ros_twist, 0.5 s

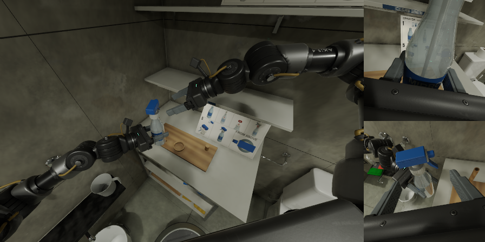R 491 -55 1327, 27 80 -53, 95 -32 0, 88. L 505 0 1182, 41 -89 -17, -91 -42 0, 56. Base. Head -11 44. Camera 132 -16 1589, 71 -14 -69, -19 -98 0

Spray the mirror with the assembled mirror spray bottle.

right_twist: {linear: {x: 0.000, y: -0.002, z: -0.001}, angular: {x: 0.00, y: 0.00, z: 0.00}}
right_gripper: {position: 0.088}
left_twist: {linear: {x: 0.001, y: -0.001, z: 0.001}, angular: {x: 0.01, y: 0.01, z: 0.00}}
left_gripper: {position: 0.048}
cmd_vel: {linear: {x: -0.086, y: 0.005}, angular: {z: -0.203}}
head: {pan: 0.00, tilt: 0.00}
